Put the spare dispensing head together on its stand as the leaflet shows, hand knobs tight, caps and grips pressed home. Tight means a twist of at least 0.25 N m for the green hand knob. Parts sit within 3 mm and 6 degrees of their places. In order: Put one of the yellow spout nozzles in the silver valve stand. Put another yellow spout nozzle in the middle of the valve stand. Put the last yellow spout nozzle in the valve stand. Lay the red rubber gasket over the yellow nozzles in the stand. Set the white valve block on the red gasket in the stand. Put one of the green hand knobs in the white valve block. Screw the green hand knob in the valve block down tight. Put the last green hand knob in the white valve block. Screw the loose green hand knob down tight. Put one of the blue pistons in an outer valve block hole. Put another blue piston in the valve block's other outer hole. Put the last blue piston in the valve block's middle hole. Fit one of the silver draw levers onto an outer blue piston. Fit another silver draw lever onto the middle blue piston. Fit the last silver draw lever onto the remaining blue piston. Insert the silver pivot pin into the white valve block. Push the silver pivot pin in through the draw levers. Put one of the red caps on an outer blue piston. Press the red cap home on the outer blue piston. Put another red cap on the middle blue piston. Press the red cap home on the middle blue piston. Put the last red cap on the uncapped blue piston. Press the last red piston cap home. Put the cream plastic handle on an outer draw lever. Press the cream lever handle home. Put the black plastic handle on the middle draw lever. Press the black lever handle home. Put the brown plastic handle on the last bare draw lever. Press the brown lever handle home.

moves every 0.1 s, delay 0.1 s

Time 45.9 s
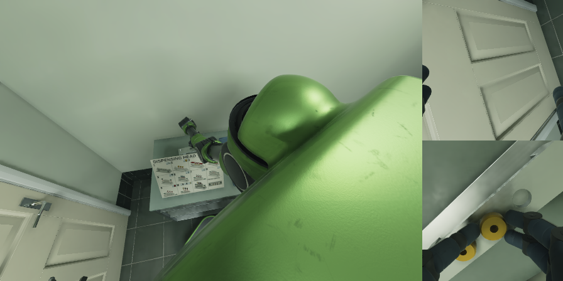C555 R473729400493600500407494537027t500477645i512522647m488521646e499638337 L360702213435571527565571473126t500575645i512426647m488426647e471657199 E448555

Rm500502500
Rt500499500m500502500
Rt500499500m500502500
hold
Rm500501500
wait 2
R501495499500499500500
R501489499500497499500
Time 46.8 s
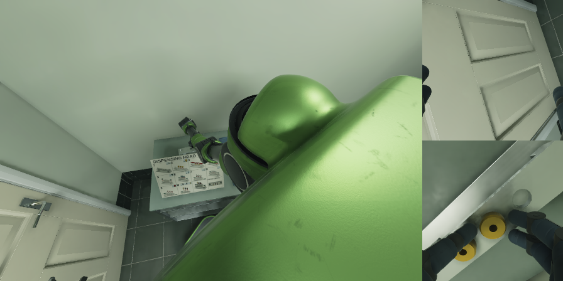C555 R473729400493600500407494537032t500475645i512525647m488524646e499638337 L360702213435571527565571473126t500575645i512426647m488426647e471657199 E448555

R500480500501495497500
R501471500501492496500
R509462500501490495500
R522459499500489495500t500496500i500504500m500504500
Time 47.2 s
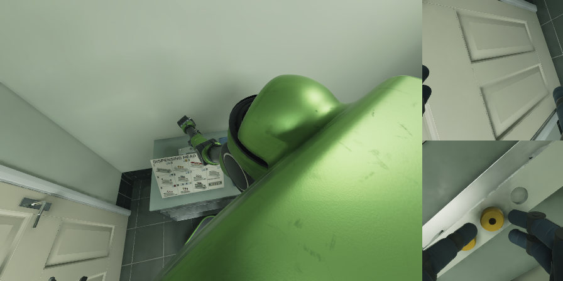C555 R473723400496600500405496531032t500475645i512525647m488524646e500641333 L360702213435571527565571473126t500575645i512426647m488426647e471657199 E448555

R539466500500490496500t500493500i500506500m500507500
R554476500500493497500
R562485499500495498500
R564489499500496499500
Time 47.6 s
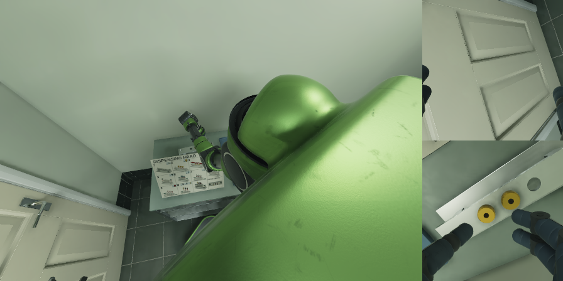C555 R486712401500600500402500521044t500469645i512530647m488530646e508646327 L360702213435571527565571473126t500575645i512426647m488426647e471657199 E448555

R563492498500496499500
R563493498500496500500
R562494496500496500500
R561493494501496499500
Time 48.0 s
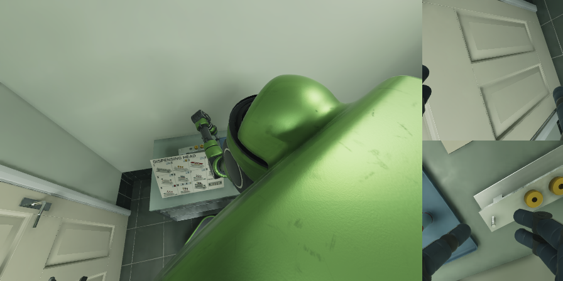C555 R506710401500600500401500516046t500468645i512530647m488531646e516650321 L360702213435571527565571473126t500575645i512426647m488426647e471657199 E448555

R560494492501496499500
R561496489500496499500
R561498486500497499500
R562499485500497500500
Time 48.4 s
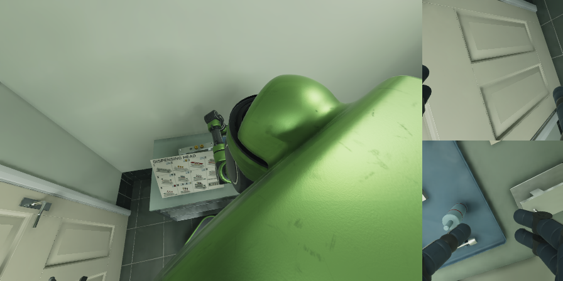C555 R526708399500600500401500511046t500468645i512530647m488531646e523653314 L360702213435571527565571473126t500575645i512426647m488426647e471657199 E448555

R562500483
R563500482500497499500
R561500482500497499500
R561500481500497499500
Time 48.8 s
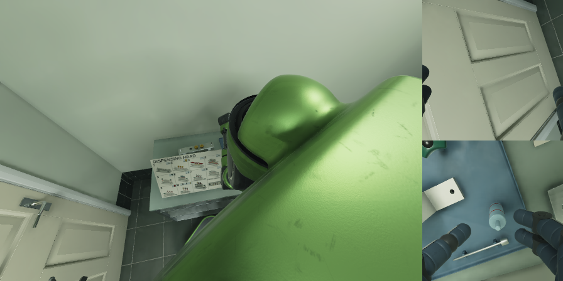C555 R546708394500600500400500508046t500468645i512530647m488531646e527655308 L360702213435571527565571473126t500575645i512426647m488426647e471657199 E448555

R560500481501497499500
R560501480501497499500
R560500481
R560501481500497499500
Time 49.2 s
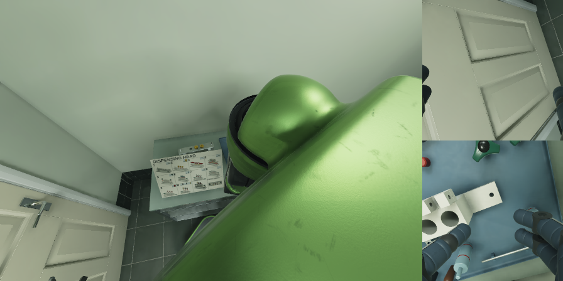C555 R566709388500600500400500505046t500468645i512530647m488531646e530656304 L360702213435571527565571473126t500575645i512426647m488426647e470657199 E448555

R559501481
R559501481500497499500
R559501481
R561501482500498500500
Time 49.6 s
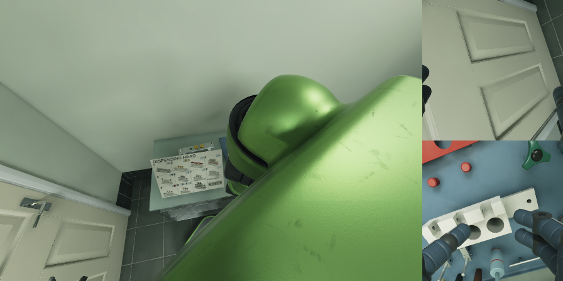C555 R585709382500600500400500502046t500468645i512530647m488531646e534656303 L360702213435571527565571473126t500575645i512426647m488426647e470657199 E448555

R561502482500498500500
R560503483
R560506484500499499500
R560509484500499499500
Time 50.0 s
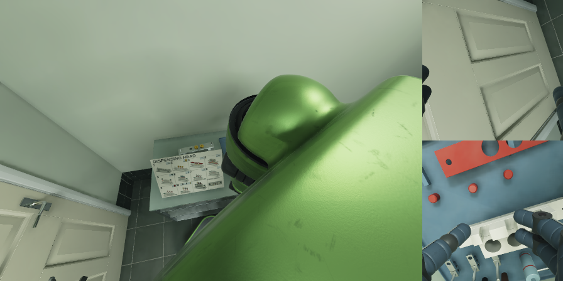C555 R605710377499600500400499500046t500468645i512530647m488531646e540654306 L360702213435571527565571473126t500575645i512426647m488426647e470657199 E448555

R560511484
R559512482
R558514481
R559516480
